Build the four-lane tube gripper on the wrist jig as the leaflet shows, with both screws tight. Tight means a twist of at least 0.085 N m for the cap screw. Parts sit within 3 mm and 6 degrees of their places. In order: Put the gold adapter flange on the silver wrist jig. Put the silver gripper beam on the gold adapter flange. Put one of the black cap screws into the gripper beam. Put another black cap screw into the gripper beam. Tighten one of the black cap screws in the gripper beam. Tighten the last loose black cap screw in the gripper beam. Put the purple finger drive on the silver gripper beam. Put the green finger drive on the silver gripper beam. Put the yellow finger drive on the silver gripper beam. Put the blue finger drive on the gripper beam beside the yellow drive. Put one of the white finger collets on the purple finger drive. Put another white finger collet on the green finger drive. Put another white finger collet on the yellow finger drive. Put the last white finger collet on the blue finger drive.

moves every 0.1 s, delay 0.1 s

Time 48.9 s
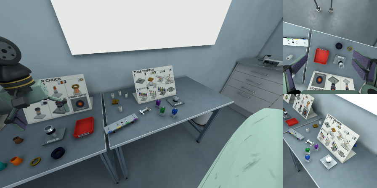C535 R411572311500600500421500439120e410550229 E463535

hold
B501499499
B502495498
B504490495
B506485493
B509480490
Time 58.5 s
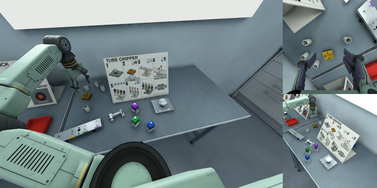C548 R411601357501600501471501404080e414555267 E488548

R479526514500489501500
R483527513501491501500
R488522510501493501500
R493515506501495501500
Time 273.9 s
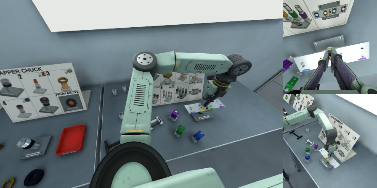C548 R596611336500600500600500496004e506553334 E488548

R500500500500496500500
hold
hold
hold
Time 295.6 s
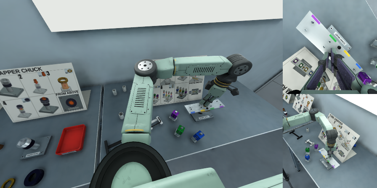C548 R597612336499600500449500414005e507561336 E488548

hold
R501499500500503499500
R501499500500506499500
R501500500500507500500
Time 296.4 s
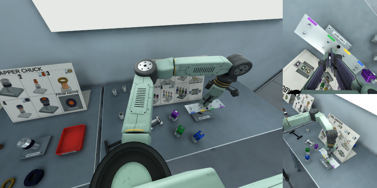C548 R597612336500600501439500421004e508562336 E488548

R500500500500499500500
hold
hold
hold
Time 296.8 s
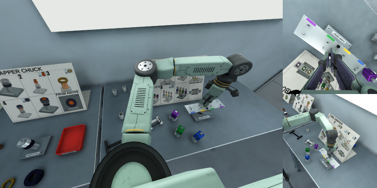C548 R597612336499600501438500422004e508562336 E488548

hold
R500500500500499500514
R500500500500500500510
R500500500500500500500
hold
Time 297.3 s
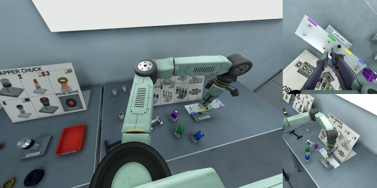C548 R597611337500600501438500421013e508561336 E488548

hold
hold
R499501498500503500500
R499501498500510500500
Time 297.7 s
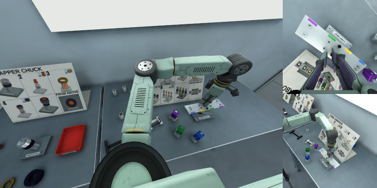C548 R597611337500600501438501421014e508561336 E488548

R498501498500516501500
R498501498499519501500
R499501498499520500500
R498501498499520500500
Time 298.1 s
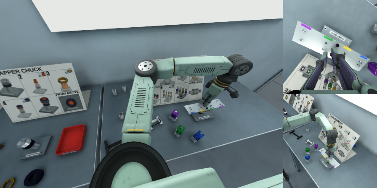C548 R597611337499600501423500437014e508562336 E488548

R498501498499520500500
R498501499499520501500
R499501499499520501500
R499501499499519501500
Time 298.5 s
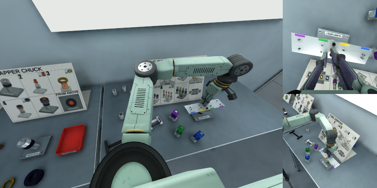C548 R597611336500600501407500464014e508563336 E488548

R499500500499519500500
R499501500500519500500
R499501500500517500500
R500500500500510500500
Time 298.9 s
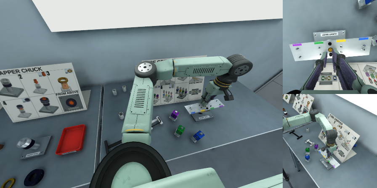C548 R597612336500600501401500488016e508564336 E488548

R500500500
hold
hold
R500496500
R500492500
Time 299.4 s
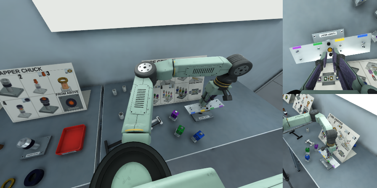C548 R597611336500600501400500493016e508564336 E488548

R500486500
R500483500e502486497
R500488500
hold
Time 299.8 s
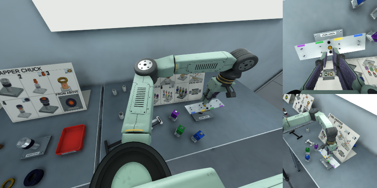C548 R597605336500600501400500493016e508560336 E488548

R500499500
hold
R499500500500500500530
R494499499500497500500
R488497497500494500500
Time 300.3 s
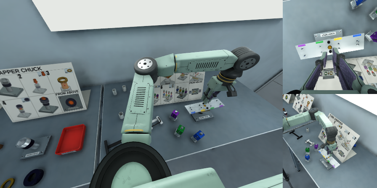C548 R596605336500600501400500493018e508559335 E488548

R481494494499490500500
R475493492499487500500
R473494492500486500500
R472495491500485500500
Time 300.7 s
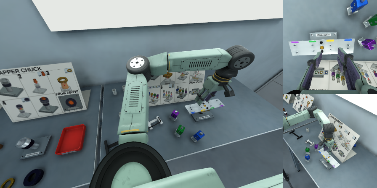C548 R588602333500600500403500477046e500557335 E488548

R471497491499485501500
R471499491499486501500
R471501490499486500500
R470501490500486500500
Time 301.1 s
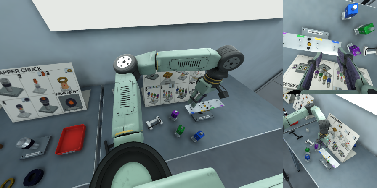C548 R575601329500600500410500457046e488555334 E488548

R470501489500486501500
R470501489499486501500
R470502490499485500500
R471502491499486500500
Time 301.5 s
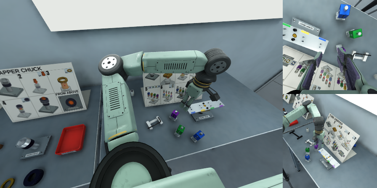C548 R563602324500600500421500438046e475554331 E488548

R474505492500489501500
R480507494500492501500
R485510497499494501500
R490509499499497500500
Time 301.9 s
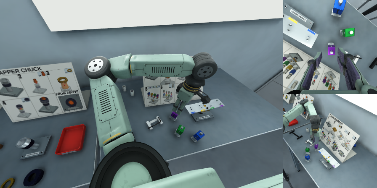C548 R552604321500600500432500427046e464554327 E488548

R495506499500499500500
hold
hold
hold
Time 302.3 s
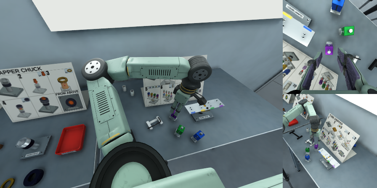C548 R551606321500600500433500426046e461556326 E488548

R502506501
R503512501
R502518501
R501520500
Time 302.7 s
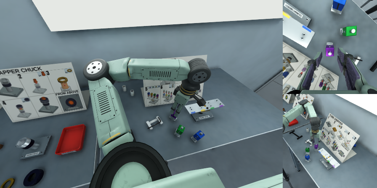C548 R551610321500600500433500426046e462557326 E488548

R500520500
R500517500
R500512500
R500508500
